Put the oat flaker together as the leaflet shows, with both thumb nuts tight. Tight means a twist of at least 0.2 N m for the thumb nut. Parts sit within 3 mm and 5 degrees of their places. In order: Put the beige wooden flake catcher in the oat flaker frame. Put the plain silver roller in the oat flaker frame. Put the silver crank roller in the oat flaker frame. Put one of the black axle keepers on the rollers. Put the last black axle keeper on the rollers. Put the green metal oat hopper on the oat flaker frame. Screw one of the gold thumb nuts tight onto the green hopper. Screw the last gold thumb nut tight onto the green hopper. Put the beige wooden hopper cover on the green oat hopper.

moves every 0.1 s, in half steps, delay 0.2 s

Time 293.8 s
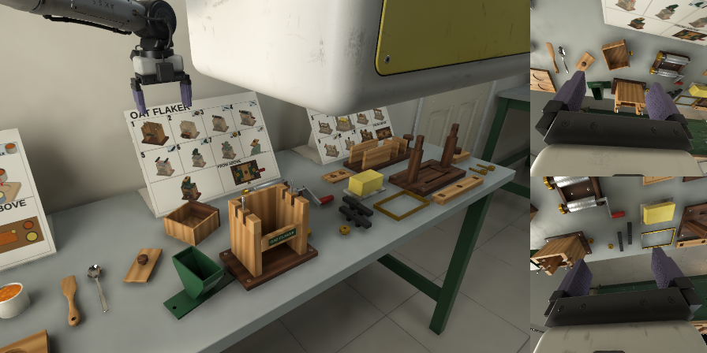C527 R544550453501600500583500556094e623512434 L443551434501600500583500556094e405486363

hold
R500504500 L500504500
R500516500e500516500 L500516500e500516500
R500532500e500534500 L500532500e500534500
R501546498e500544500 L501546498e500546500
R500554500e501546498 L500554500e502548501
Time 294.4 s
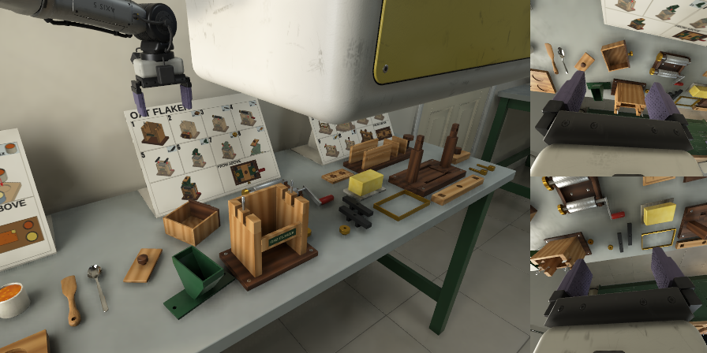C527 R544554453501600500583499556094e623516434 L443555434501600500583500556094e405489363

R500552500e499546497 L500552500e502546501
R500542500e500542500 L500544500e500542500
R500538500e499540502 L500540500e498542499
R500542500e500542500 L500540500e500542500
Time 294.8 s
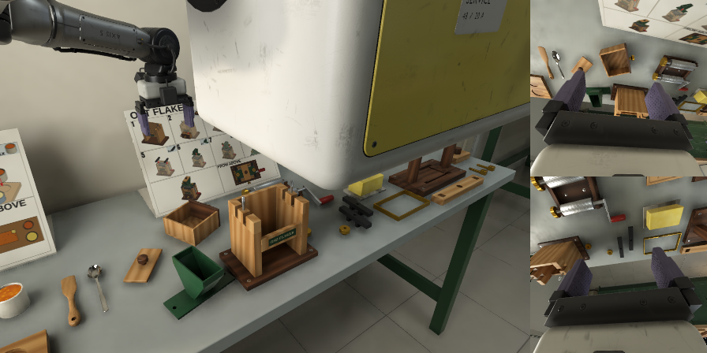C527 R544564453501600500583500556094e623526433 L443565434500600500583500556094e406499363

R500542500e500542500 L500540500e500540500
R500536500e499540502 L500538500e500540500
R500526500e501536503 L500528500e498534499
R500512500
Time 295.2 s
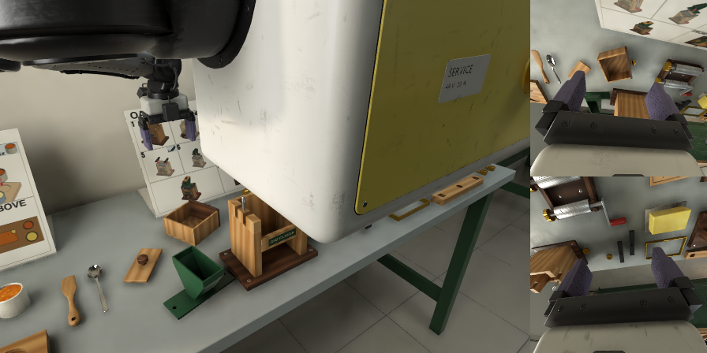C527 R544573453501600500583500556094e623535434 L443574434501600500583500556094e406508363

hold
hold
hold
hold
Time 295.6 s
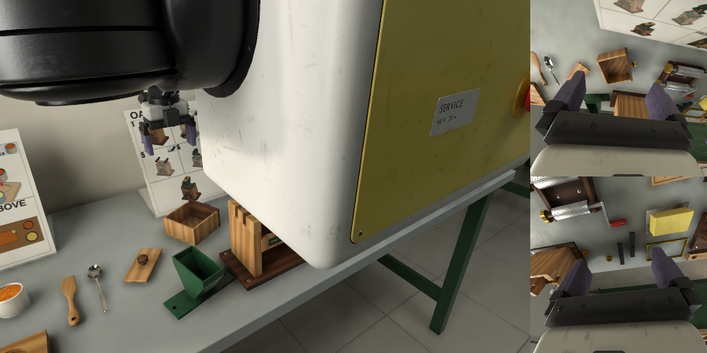C527 R544574453501600500583499556094e623537434 L443575434501600500583500556094e405510363

L500502500500498500500
L502504501499494502500
L504508501501488503500
L506510502499482504494
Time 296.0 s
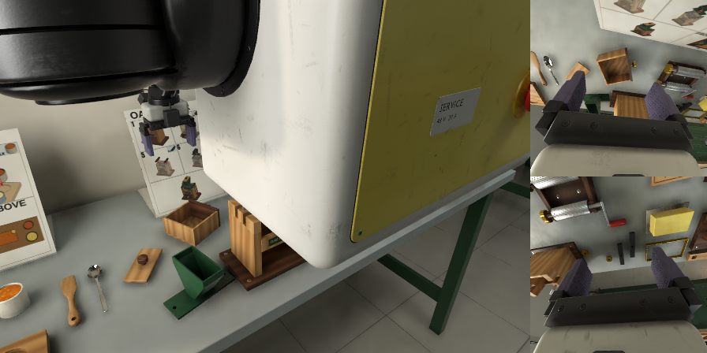C527 R544575453501600500583500556094e623537434 L443576434500600500582500558094e406511364

L507514500500474507500
L509516501500468507491
L512516501500466507500
L512516501500468507491
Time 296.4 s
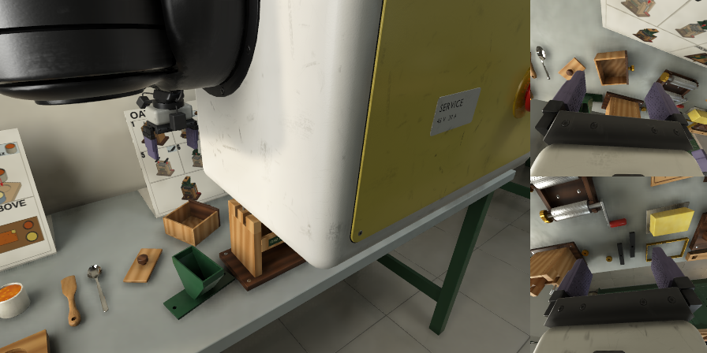C527 R544575453501600500583499556094e623537434 L444578434496600500572503570094e407511365

L509516501500468507500
L510518499500466507497
L512516501500466507500
L509516501499468509497
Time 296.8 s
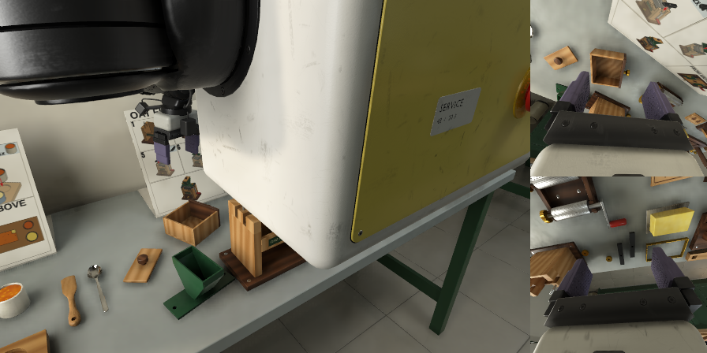C527 R544575453501600500583499556094e623537434 L447582434491600497549507587080e411514368

L509516501499468509500
L512516501500466507497
L512516501500466507500
L510516499502468508497
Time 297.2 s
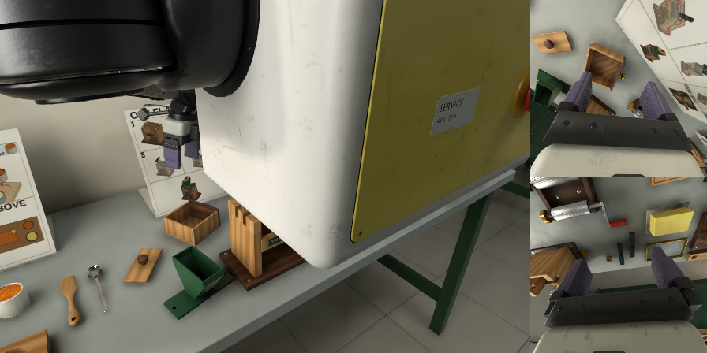C527 R544575453501600500583499556094e623537434 L449586434486599494525510596074e414516371

L510516499502468508500
L510516499500468507496
L510518499500466507500
L510518499500466507497
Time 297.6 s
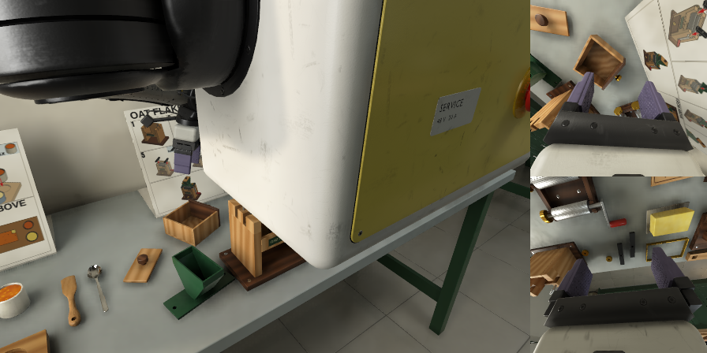C527 R544575453501600500583499556094e623537434 L451589434482598490500510600067e418518373

L512516501499468509500
L512516501499468509497
L513516499500468507500
L511516498500466507497
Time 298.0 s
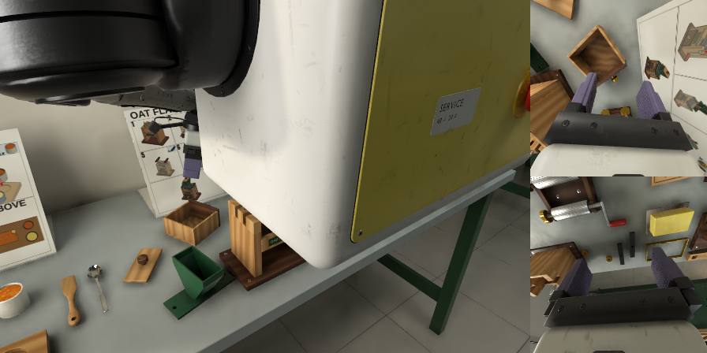C527 R544575453501600500583499556094e623537434 L454593434479597485474509596061e423522376

L512514501500466507500
L513514502500468507497
L512516501500468507500
L510516499500466507497
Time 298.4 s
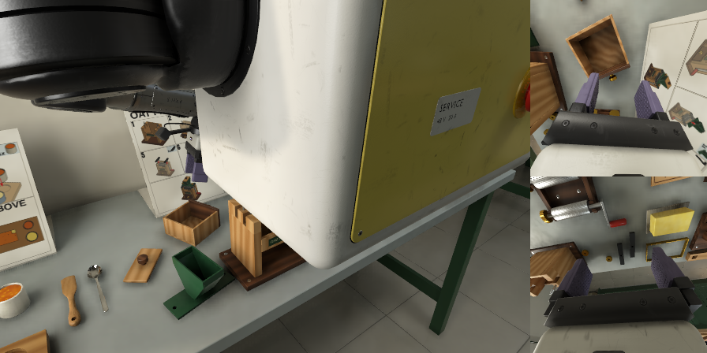C527 R544575453501600500583499556094e623537434 L456596433478596480453508588055e426524377

L510516499500466507500
L513516499500468507497
L514518500499468509500
L512516501499468509500
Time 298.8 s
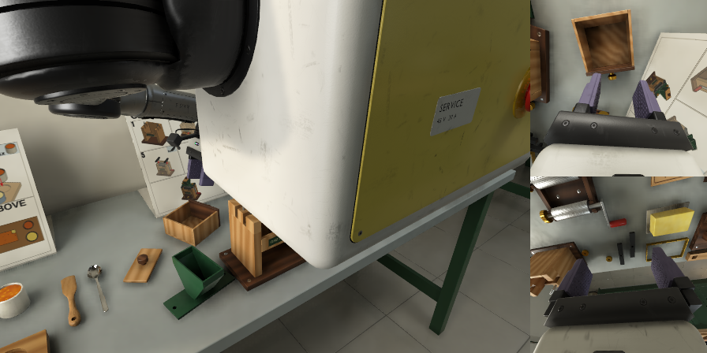C527 R544575453501600500583499556094e623537434 L459600433479594474430504571049e432528379

L512514501500472507500
L507510500501478506500
L504506501501486503500
L502504501501492503503
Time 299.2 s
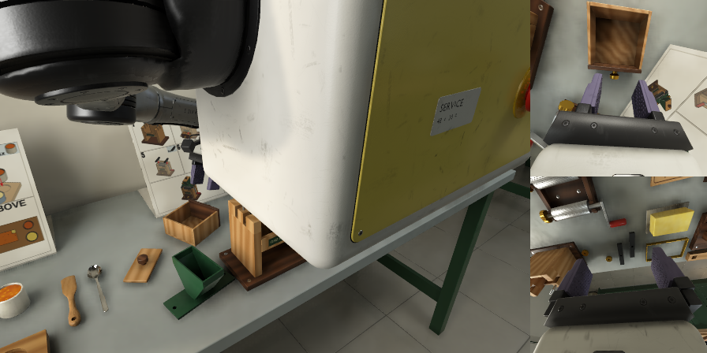C527 R544575453501600500583499556094e623537434 L461603433480593469416500555049e436531380

hold
L501500498500500500500
hold
L500500500500500500497
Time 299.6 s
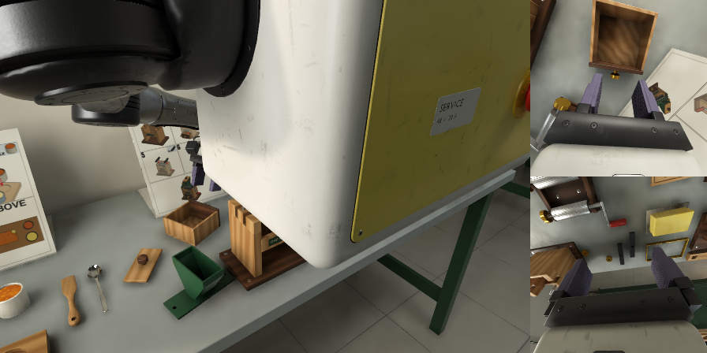C527 R544575453501600500583500556094e623537434 L462603433480593468414499552049e437531380

hold
hold
hold
hold
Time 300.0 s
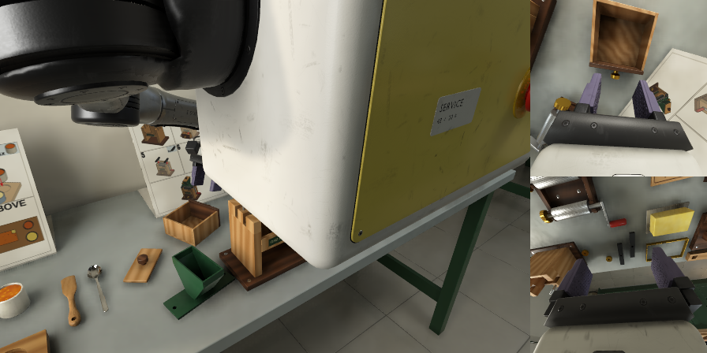C527 R544575453501600500583500556094e623537434 L462603433480593468414499552047e437531380

L500504500
L500510500
L500520500
L500528500500500500495
L503538499
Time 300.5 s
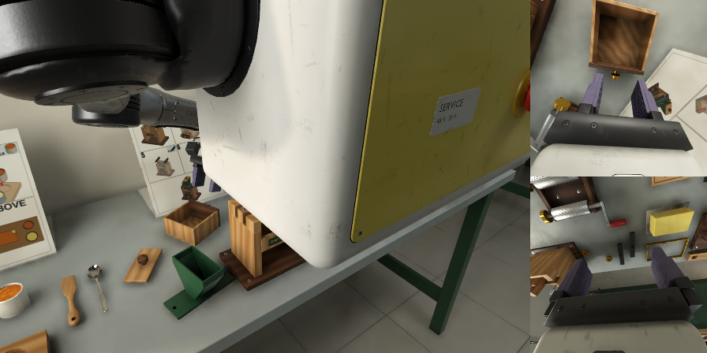C527 R544575453501600500583500556094e623537434 L462604433480593468414499552046e437532380

L504544501500500500492
L504548498
L503548499
L501542498
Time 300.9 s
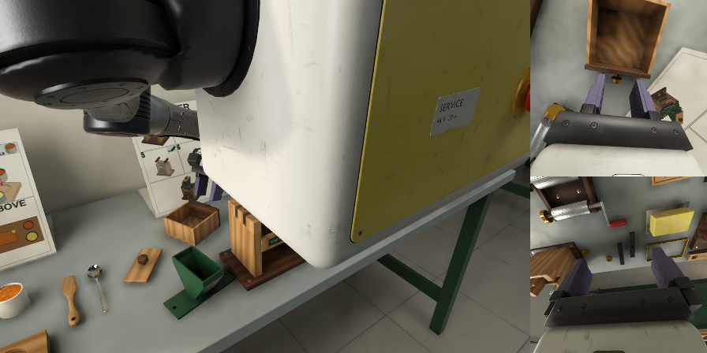C527 R544575453501600500583499556094e623537434 L462613433480593468414500552038e443537380

L498552492
R500504493 L492556483
L488558475504500498503
L493534481504500498503
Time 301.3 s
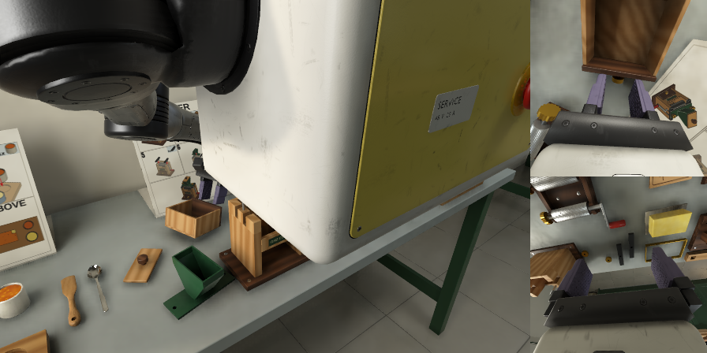C527 R545574454501600500583499556094e623537434 L464615436480592467414500552038e448538382

L500498507504500498503
L502494508503500499503
L501500498500500500495
L499502497
